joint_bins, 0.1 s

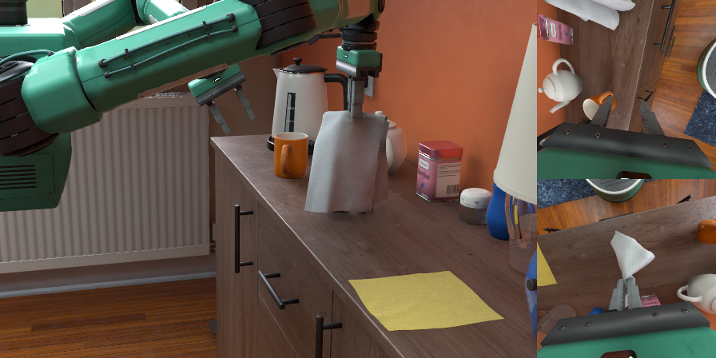R joints 111 12 -104 67 -67 90 -127, 690 -34 1011, -1 0 -100, 2 100 0, 6. L joints 114 47 -104 133 -105 79 -4, 503 164 958, 47 -2 -88, -88 3 -47, 50. Torso joints 513. Camera 137 -1395 1296, 26 92 -28, 96 -27 1

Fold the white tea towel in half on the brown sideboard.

126 134 126 134 130 120 127 10 128 128 128 128 128 128 128 116 128
